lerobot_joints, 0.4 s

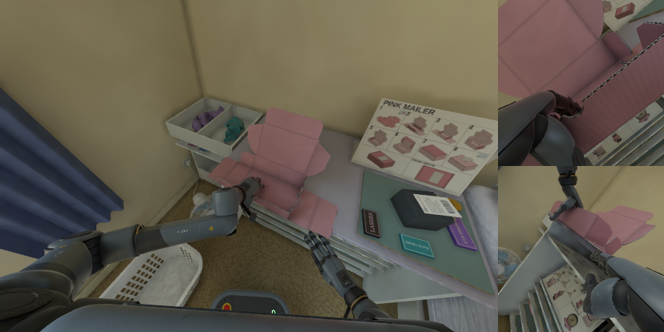R joints -39 68 -36 128 89 27 -55, 284 -234 675, 46 20 -87, 80 33 50, 48, tips 28 82 93, 33 143 96, 6 150 105, -22 145 97. L joints 26 43 -67 115 -2 -51 60, 493 5 764, 19 -10 -98, -86 47 -21, 96, tips 17 13 122, 29 -107 123, 6 -107 124, -18 -107 121. Torso joints 608. Base. Head 3 48. Camera 125 5 1362, 67 3 -74, 5 -100 0
{"right_j1.pos": -39.0, "right_j2.pos": 68.5, "right_j3.pos": -36.0, "right_j4.pos": 128.2, "right_j5.pos": 88.5, "right_j6.pos": 27.3, "right_j7.pos": -54.8, "right_grip.pos": 50, "right_thumb_x.pos": 27.7, "right_thumb_y.pos": 81.8, "right_thumb_z.pos": 92.6, "right_index_x.pos": 33.4, "right_index_y.pos": 143.0, "right_index_z.pos": 95.9, "right_middle_x.pos": 5.6, "right_middle_y.pos": 150.1, "right_middle_z.pos": 105.2, "right_ring_x.pos": -21.9, "right_ring_y.pos": 144.5, "right_ring_z.pos": 96.7, "left_j1.pos": 25.7, "left_j2.pos": 42.7, "left_j3.pos": -67.0, "left_j4.pos": 114.5, "left_j5.pos": -2.4, "left_j6.pos": -51.5, "left_j7.pos": 60.3, "left_grip.pos": 100, "left_thumb_x.pos": 16.8, "left_thumb_y.pos": 13.0, "left_thumb_z.pos": 121.8, "left_index_x.pos": 29.1, "left_index_y.pos": -106.7, "left_index_z.pos": 122.8, "left_middle_x.pos": 5.6, "left_middle_y.pos": -107.1, "left_middle_z.pos": 124.3, "left_ring_x.pos": -18.0, "left_ring_y.pos": -107.2, "left_ring_z.pos": 120.8, "t1.pos": 608.5, "forward.pos": 0.0, "left.pos": 0.0, "turn_left.pos": 0.0, "pan.pos": 3.0, "tilt.pos": 48.1}

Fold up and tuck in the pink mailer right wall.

{"right_j1.pos": -38.8, "right_j2.pos": 68.7, "right_j3.pos": -35.1, "right_j4.pos": 128.5, "right_j5.pos": 90.1, "right_j6.pos": 26.6, "right_j7.pos": -55.4, "right_grip.pos": 50, "right_thumb_x.pos": 27.8, "right_thumb_y.pos": 81.9, "right_thumb_z.pos": 92.5, "right_index_x.pos": 32.4, "right_index_y.pos": 143.4, "right_index_z.pos": 95.7, "right_middle_x.pos": 5.6, "right_middle_y.pos": 152.7, "right_middle_z.pos": 101.8, "right_ring_x.pos": -21.6, "right_ring_y.pos": 144.5, "right_ring_z.pos": 96.7, "left_j1.pos": 27.3, "left_j2.pos": 42.2, "left_j3.pos": -68.3, "left_j4.pos": 112.7, "left_j5.pos": 3.0, "left_j6.pos": -52.7, "left_j7.pos": 58.7, "left_grip.pos": 92, "left_thumb_x.pos": 16.9, "left_thumb_y.pos": 13.1, "left_thumb_z.pos": 121.9, "left_index_x.pos": 28.9, "left_index_y.pos": -107.4, "left_index_z.pos": 123.0, "left_middle_x.pos": 5.6, "left_middle_y.pos": -85.9, "left_middle_z.pos": 127.6, "left_ring_x.pos": -18.5, "left_ring_y.pos": -106.6, "left_ring_z.pos": 120.6, "t1.pos": 607.6, "forward.pos": 0.0, "left.pos": 0.0, "turn_left.pos": 0.0, "pan.pos": 3.2, "tilt.pos": 48.0}
